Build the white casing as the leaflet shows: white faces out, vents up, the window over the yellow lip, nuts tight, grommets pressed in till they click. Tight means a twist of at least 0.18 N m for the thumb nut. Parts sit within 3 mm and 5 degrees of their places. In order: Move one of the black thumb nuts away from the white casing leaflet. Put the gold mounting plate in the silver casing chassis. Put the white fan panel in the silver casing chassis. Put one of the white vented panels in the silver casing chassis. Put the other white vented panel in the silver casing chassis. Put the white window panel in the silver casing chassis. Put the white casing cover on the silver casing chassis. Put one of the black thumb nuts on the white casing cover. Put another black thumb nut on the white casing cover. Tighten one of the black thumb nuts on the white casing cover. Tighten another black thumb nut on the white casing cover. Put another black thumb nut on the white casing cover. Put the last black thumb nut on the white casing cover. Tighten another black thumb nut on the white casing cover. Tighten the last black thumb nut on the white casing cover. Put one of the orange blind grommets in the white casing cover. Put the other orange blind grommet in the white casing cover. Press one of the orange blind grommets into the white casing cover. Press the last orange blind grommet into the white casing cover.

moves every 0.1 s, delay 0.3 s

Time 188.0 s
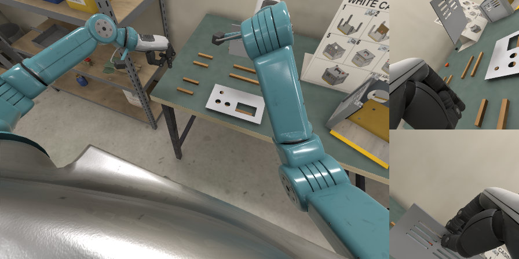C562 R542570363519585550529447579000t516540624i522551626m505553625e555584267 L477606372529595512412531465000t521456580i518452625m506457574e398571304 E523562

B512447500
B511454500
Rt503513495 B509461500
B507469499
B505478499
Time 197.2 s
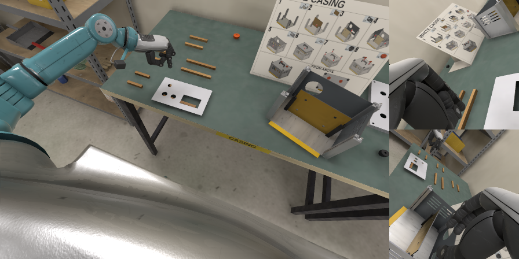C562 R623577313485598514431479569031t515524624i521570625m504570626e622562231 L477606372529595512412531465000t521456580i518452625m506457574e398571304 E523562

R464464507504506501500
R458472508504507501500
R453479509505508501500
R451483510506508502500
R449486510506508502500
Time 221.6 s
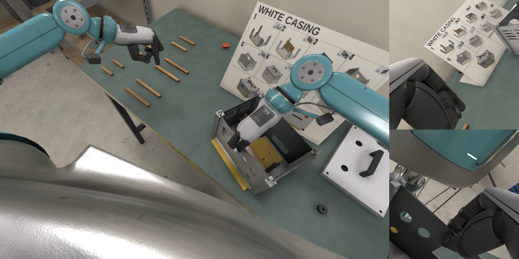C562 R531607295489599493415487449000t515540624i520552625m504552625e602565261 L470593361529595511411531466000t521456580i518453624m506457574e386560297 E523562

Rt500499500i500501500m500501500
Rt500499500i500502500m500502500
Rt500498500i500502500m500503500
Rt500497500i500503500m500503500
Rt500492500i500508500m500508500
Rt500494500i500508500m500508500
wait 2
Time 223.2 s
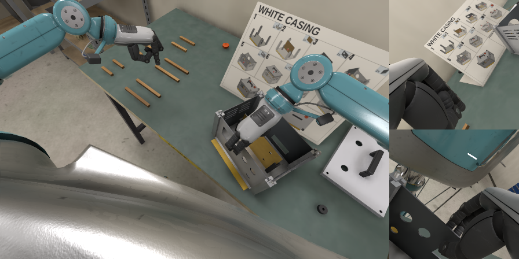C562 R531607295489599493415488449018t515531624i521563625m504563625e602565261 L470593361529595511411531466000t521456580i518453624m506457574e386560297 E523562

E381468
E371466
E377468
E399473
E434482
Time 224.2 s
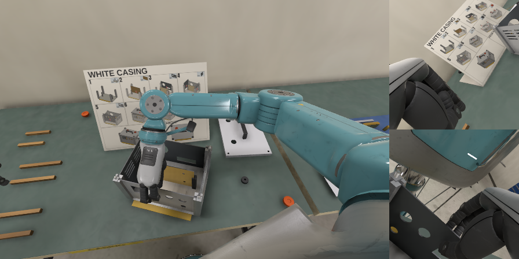C549 R475611294498599488482488402018t515531624i521563625m504563625e547569325 L385597292511595529467531411000t521456580i518453624m506457574e376564187 E474549

hold
R500487500t500498500i500502500m500502500
R501472501t500494500i500506500m500506500
R504461505500502499500
R510458510500505499500t500497500i500502500m500502500
R521469522501511499500t500494500i500505500m500505500
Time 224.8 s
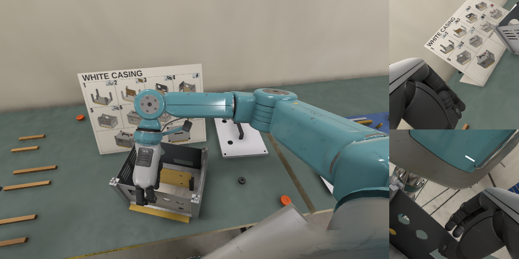C548 R474608294498599488484488402020t515530624i521564625m504565625e545568326 L384597290511595529468531411000t521456580i518453624m506457574e377564185 E474548

R532485533501516499500e546487505
R537495538501519499500
R538499539501519499500
R537501538501519498500
R537501539501519498500
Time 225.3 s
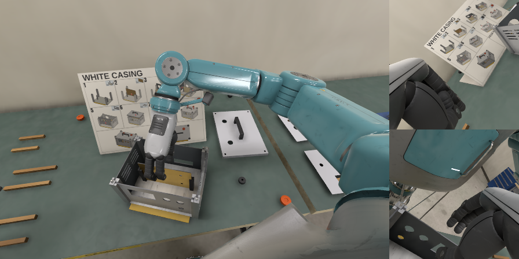C548 R484593305497599490466489407036t515521624i521572625m504572625e557560329 L384597290511595529468531411000t521456580i518453624m506457574e377564185 E474548

R537501539501520498500
R537500539502520498500e538488487
R537500538502519498500e535487486
R537500539502519499500
R537501539502519499500
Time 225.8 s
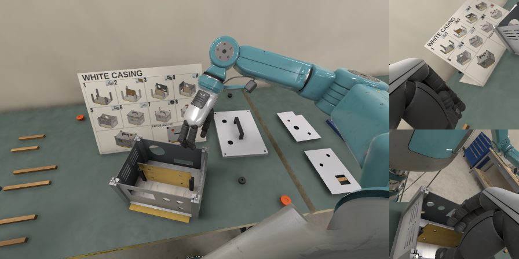C548 R504593325497600493435492425038t515520624i521573625m504573625e582557325 L384597290511595529468531411000t521456580i518453624m506457574e377564185 E474548

R537501539502519498500
R537501539502519498500
R536502539501519498500
R536507539501519499500
R536512539502519499500
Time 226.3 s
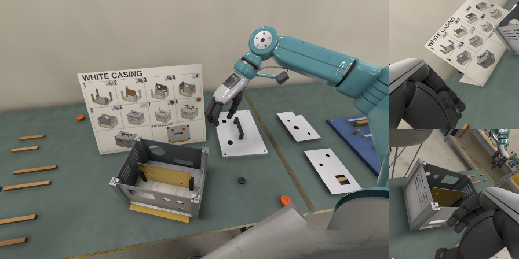C548 R524593346497600497412496452038t515520624i521573625m504573625e597552317 L384597290511595529468531411000t521456580i518453624m506457574e377564185 E474548

R533523536502518498500
R528532531502515498500e501503499
R519541522501510499500
R510544514501506499500
R504539506
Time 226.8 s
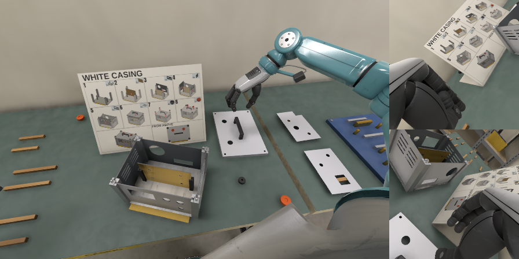C548 R542601366499600499401499484038t515520624i521573625m504573625e602551314 L384597290511595529468531411000t521456580i518453624m506457574e377564185 E474548

R501527503
R500514501
hold
hold
hold
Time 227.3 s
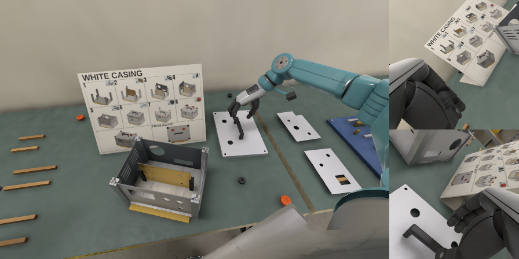C548 R546619371500600500400500491038t515520624i521573625m504573625e600556314 L384597290511595529468531411000t521456580i518453624m506457574e377564185 E474548

R499508500
R499517500
R500521500
R500520500t500502500i500497500m500497500
R500516500t500504500i500495500m500495500
R500513500i500495500m500495500
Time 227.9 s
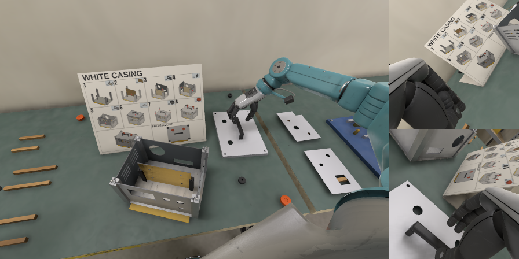C548 R546623371500600500400500491038t515520624i521573625m504573625e598558315 L384597290511595529468531411000t521456580i518453624m506457574e377564185 E474548

R500507500t500504500
Rt500501500m500499500
R500500500t501506499i499495499m500498499
Rt500499500i500499500m499500500
Rt500505499i500496499m500498499
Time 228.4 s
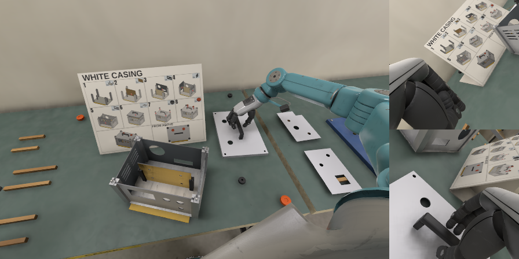C548 R546630371500600500400500491029t515524624i521568625m504568625e596562315 L384597290511595529468531411000t521456580i518453624m506457574e377564185 E474548

Rt500501501i500497501m500496501
Rt500502501
Rt500502501i500496501m500496501
Rt500504500i500493499m500494499
Rt500505500i500493499m500494499
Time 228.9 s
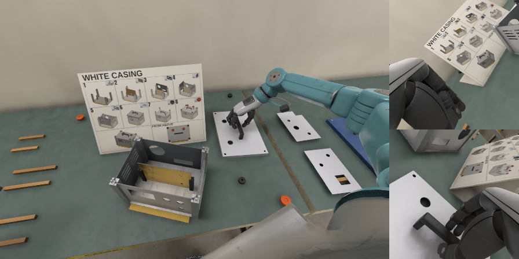C548 R546630371500600500400500491021t515528624i521563625m504566625e596562315 L384597290511595529468531411000t521456580i518453624m506457574e377564185 E474548

Rt500505500i500498500m500494500
Rt499500500m500495500
Rt501513496i499491496m500497498
Rt503529488i499479491m501492495
Rt506542477i498471485m501487492
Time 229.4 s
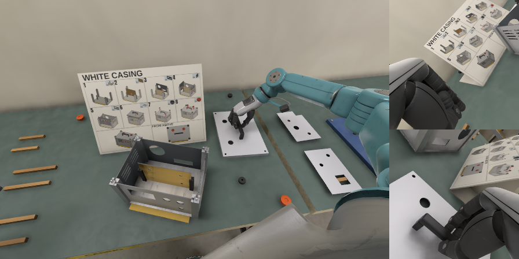C548 R546630371500600500400500491012t515532625i521558626m504558625e596562315 L384597290511595529468531411000t521456580i518453624m506457574e377564185 E474548

Rt505542477i496472485
Rt505543476i493472485m500486493
Ri496471484
hold
hold
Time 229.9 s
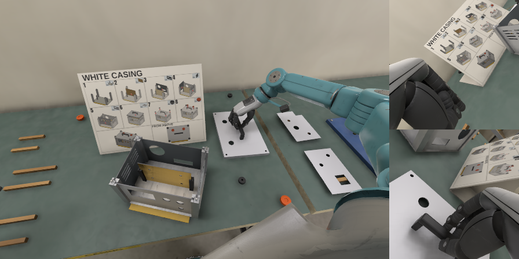C548 R546631371500600500400500491008t516534624i523556625m504557624e596562315 L384597290511595529468531411000t521456580i518453624m506457574e377564185 E474548

R500491500
R500480500
R500468501
R500460500500501500500
R499454500500504500500e511479498
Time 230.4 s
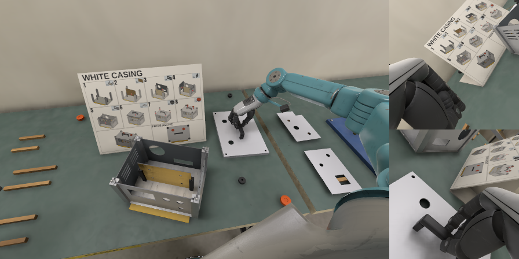C548 R546630371500600500400500491007t514534624i521556625m501557625e597561315 L384597290511595529468531411000t521456580i518453624m506457574e377564185 E474548

R499453500500507500500e512477497
R498457499500512500500e513482494
R497462499499516501500e514486490
R496466499500518501500e514486489
R496469499500519500500
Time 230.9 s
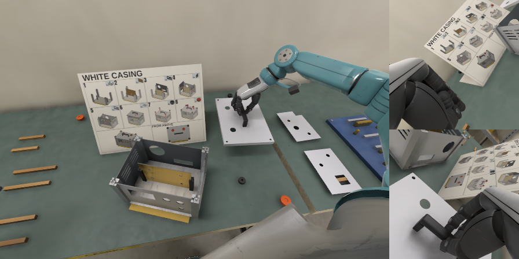C548 R546609371500600501400500496007t514534624i521556625m501557624e602552313 L384597290511595529468531411000t521456580i518453624m506457574e377564185 E474548

R496470499500519500500
R496470500500519501500
R496470499500519501500
R496471499500519501500
R496472499500518500500m504485492
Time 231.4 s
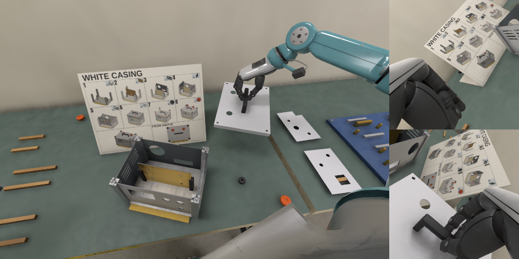C548 R544592371500600500404500528007t514534624i521556625m501557624e609545309 L384597290511595529468531411000t521456580i518453624m506457574e377564185 E474548

R497474500500516500500
R498479500500513500500
R498486499500509500500m498486493
R499492499
R499497500500501500500
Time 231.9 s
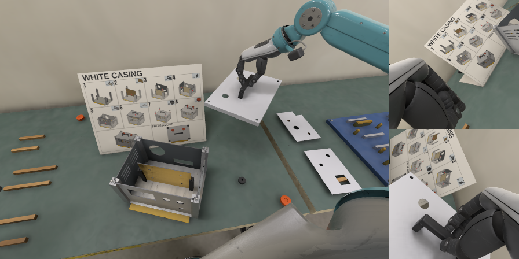C548 R542577371500600501419499558007t514534624i521556625m506557625e611541306 L384597290511595529468531411000t521456580i518453624m506457574e377564185 E474548

R500499500
hold
hold
hold
B500502499
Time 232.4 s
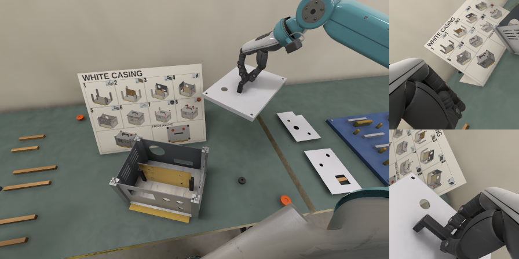C548 R542574371500600501424499565007t514534624i521556625m502557625e611541306 L384597290511595529468531411000t521456580i518453624m506457574e377564185 E474548

B499508497
Rt509542476m503485492 B499517494
B499527490
B499535487
Rm499486493 B498542484
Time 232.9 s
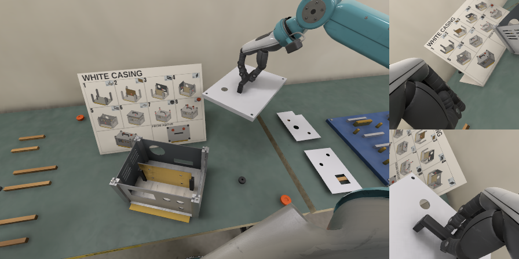C548 R542574370500600500424499564007t514534624i521556625m502557625e610541306 L384597290510595529468531410000t521456580i518453624m506457574e377564184 E474548

B498549482
B498555479
B498561477
B497565476
B497567475
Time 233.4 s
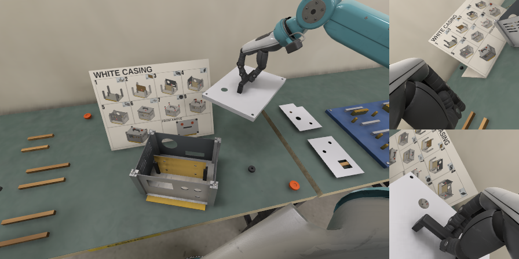C548 R542574370500600500424499564007t515534624i522556625m506557625e610541306 L384597290510595529468531410000t521456580i518453624m506457574e377564185 E474548

B498568474
B498569474
B498569475
B497567475
B497564476
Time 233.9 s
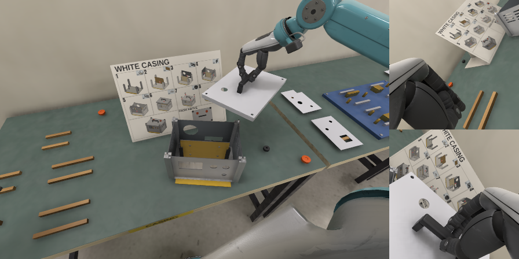C548 R542574371500600501424499564007t515534624i521556625m506557625e611541307 L384597290510595529468531411000t521456580i518453624m506457574e377564185 E474548

Rt509542476 B498560477
B498555479
B498549482
B498542485
B499534487
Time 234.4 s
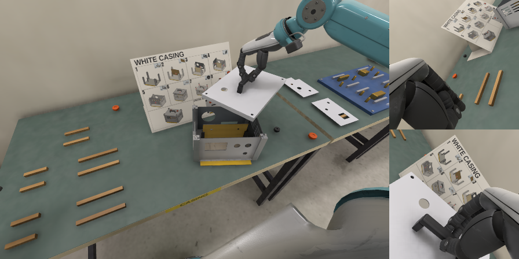C548 R542573371500600501424499564007t515534624i521556625m506557625e611541307 L384597290511595529468531411000t521456580i518453624m506457574e377564185 E474548

B499526490
B499517494
B499508497
hold
hold
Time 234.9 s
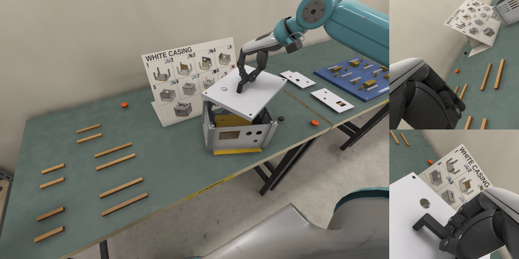C548 R542573371500600501424500564007t516534624i521556625m506557625e611541307 L384597290511595529468531411000t521456580i518453624m506457574e377564185 E474548

hold
hold
hold
hold
R500502500500505500500
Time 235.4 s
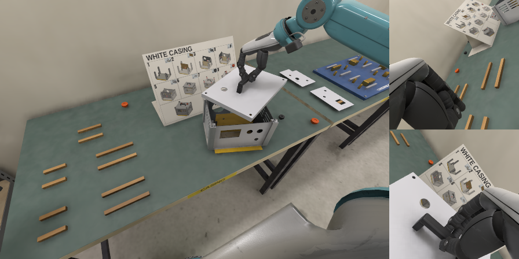C548 R542574371500600501424499564007t516534624i521556625m506557625e611541306 L384597290511595529468531411000t521456580i518453624m506457574e377564185 E474548

R499506500500510500500
R499509500500514500500
R500511501500516500500
R500512501500517500500
R499512501500518500500
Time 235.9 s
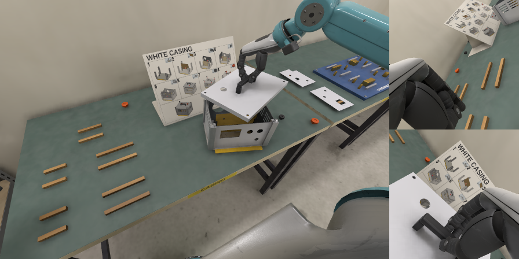C548 R542575371500600500428500570007t516534624i521556625m506557625e611541306 L384597290511595529468531411000t521456580i518453624m506457574e377564185 E474548

R499512501501518500500
R499512501501518500500t509542475i498470483
R499512501500519500500
R499512501500519500500
R499512501500517501500
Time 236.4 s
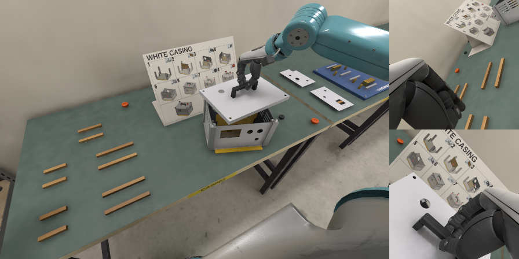C548 R542582371500600501453499588007t516534624i521556625m506557625e611542306 L384597290511595529468531411000t521456580i518453624m506457574e377564185 E474548

R499511501500515500500
R500508500500512500500
R499505500500509500500t505541477m499489494
hold
hold
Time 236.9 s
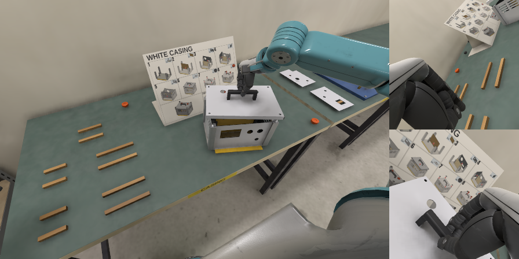C548 R541588372500600501484499599006t520535624i520557626m506555624e608545309 L384597290511595529468531411000t521456580i518453624m506457574e377564185 E474548

Rt502541477i499468482m501491495
hold
R500499500
R500500500500498500500t500541477m501492496
R501501500500496500500
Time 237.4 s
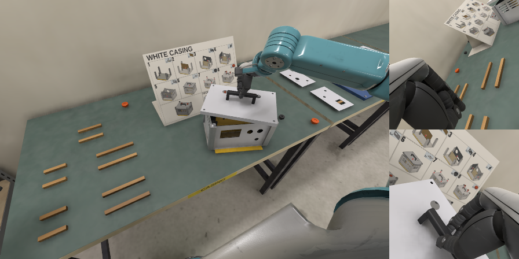C548 R541590372500600501492499600005t522535624i520557626m504553623e607546310 L384597290511595529468531411000t521456580i518453624m506457574e377564185 E474548

R501502500501494501500
R501502500501494501500
R501502499501494500500t499541477
R500501500500494500500
R500501500500494501500
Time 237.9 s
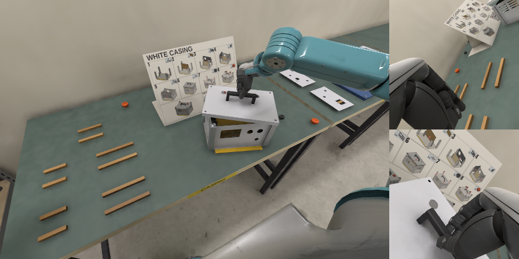C548 R541591372499600502486498599006t521535624i521557626m505553624e608546309 L384597290511595529468531411000t521456580i518453624m506457574e377564185 E474548

R500501500501495501500
R501502500501495500500
R501502500501494500500
R500502500501494501500t500540477i498468482m500489494
R500502500500495501500
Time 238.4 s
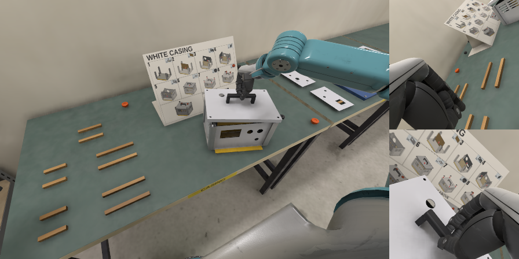C548 R541592372498600502476497597006t519535624i521557626m505555624e610545307 L384597290511595529468531411000t521456580i518453624m506457574e377564185 E474548

R501501500500495501500
R501501500501494500500
R500502499501494500500
R500503499500494500500
R500504500500494501500
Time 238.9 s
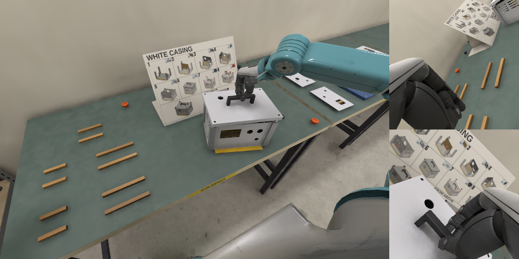C548 R542594372497600503466496594007t518535624i521557626m505555624e611545306 L384597290511595529468531411000t521456580i518453624m506457574e377564185 E474548

R500504500500495501500t499540478
R500504500500497500500
hold
hold
R500505499500501499500
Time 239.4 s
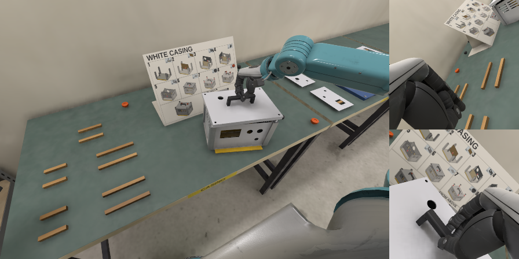C548 R542594373496600505458494590006t519535624i521558626m505554624e612544304 L384597290511595529468531411000t521456580i518453624m506457574e377564185 E474548

R500506499500502499500
R500507499500503499500
R500508499500503499500t497540477m500491495
R500509499500503499500
R500510499500503499500
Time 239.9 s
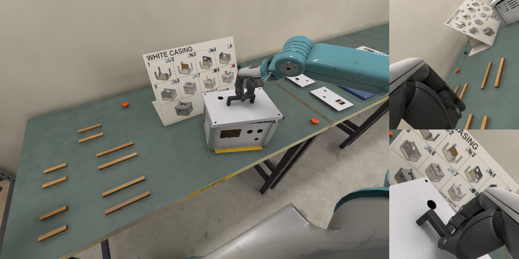C548 R542594373496600506459493591006t519535624i521557626m505554624e612544305 L384597290511595529468531411000t521456580i518453624m506457574e377564185 E474548

hold
hold
hold
R500511500499502499500
R500512499500504499500
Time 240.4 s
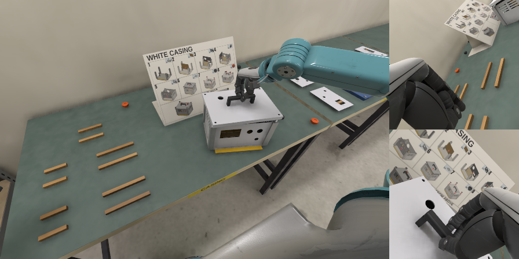C548 R542594373497600507463492593007t517535624i521557626m504555624e612545305 L384597290511595529468531411000t521456580i518453624m506457574e377564185 E474548

R500514499500505499500t504541477i498469484m501488494
R500515499499505499500
hold
hold
hold
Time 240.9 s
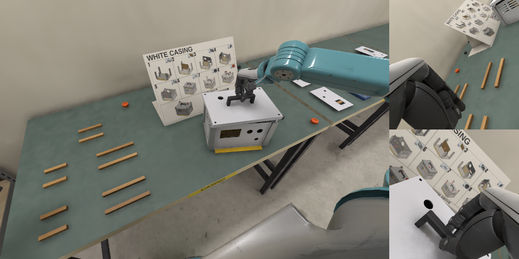C548 R541594373498600509469491595007t517535624i521557626m503556624e612545306 L384597290511595529468531411000t521456580i518453624m506457574e377564185 E474548

R500515499499503499500
R500517499499505499500
R500518499499506498500
R500516499499505498500
R500502500501503500500t505532481i498474485m501494498
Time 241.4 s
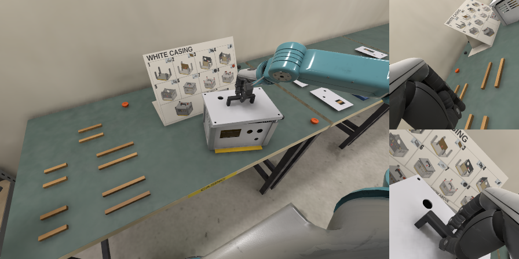C548 R541595373498599510473490596007t517535624i521557626m502556624e611545306 L384597290511595529468531411000t521456580i518453624m506457574e377564185 E474548

hold
hold
Rt506532480i497473485m501493496
R500499500
R500495499t506533480
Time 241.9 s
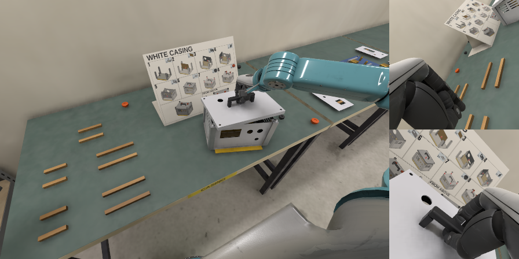C548 R541599372500600510478491597000t515545621i521551624m504547621e610547307 L384597290511595529468531411000t521456580i518453624m506457574e377564185 E474548

R500491500
R500489500
R499488500i496472484m501493496
R499488500i496471484
R500489500
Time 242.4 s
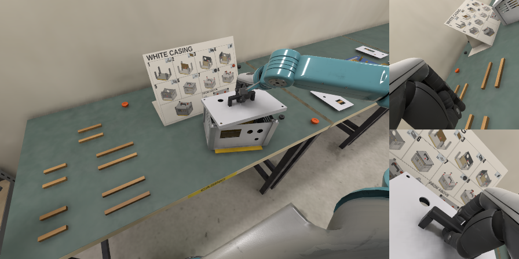C548 R542597372500600509478491597000t515546621i522552625m504546621e610547306 L384597290511595529468531411000t521456580i518453624m506457574e377564185 E474548

hold
R500497500
hold
Rm501493496
hold
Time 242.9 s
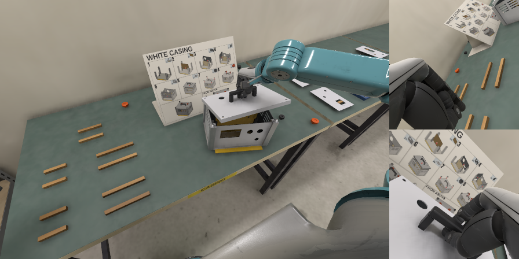C548 R541593372500600509478491597000t515547620i522552625m504546621e611546306 L384597290511595529468531411000t521456580i518453624m506457574e377564185 E474548

R500500500502502500500
R500500499504504501500i496470483
R499501499505505502500
R500500499505506502500
R500500499506505502500m498492495
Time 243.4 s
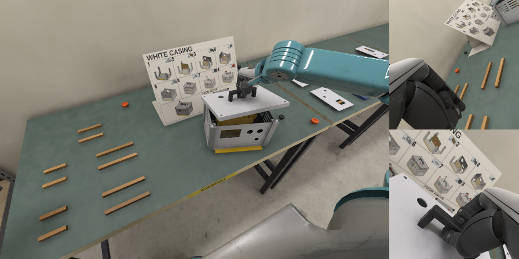C548 R541593372500599511480489597000t517547621i522553626m507546621e610546306 L384597290511595529468531411000t521456580i518453624m506457574e377564185 E474548

R500500499506505502500
R500501499505505502500
R499500500505505502500
R499500500506505502500
R499500499506505502500
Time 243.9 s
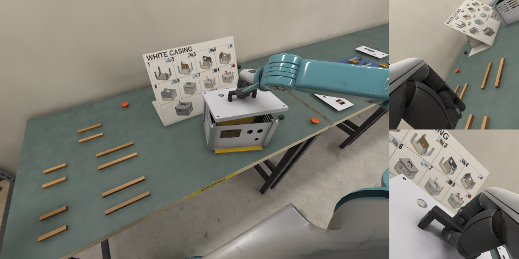C548 R541594372498598521490479597000t516547621i522552626m505545621e611547305 L384597290511595529468531411000t521456580i518453624m506457574e377564185 E474548

R500501499505505502500
R499501499505505502500
R500506499
R500509500502501501500e499500501
R500507500
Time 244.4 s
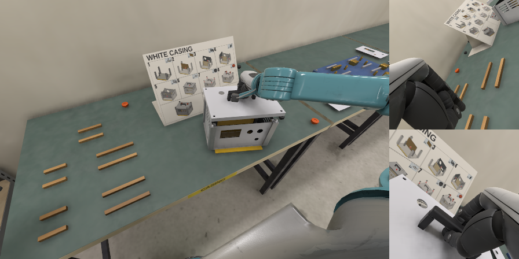C548 R541594372497595531500469595000t516547621i522552626m505545621e611548306 L384597290511595529468531411000t521456580i518453624m506457574e377564185 E474548

hold
hold
hold
R501502500500500498500
R501505500
R501508500500500498500
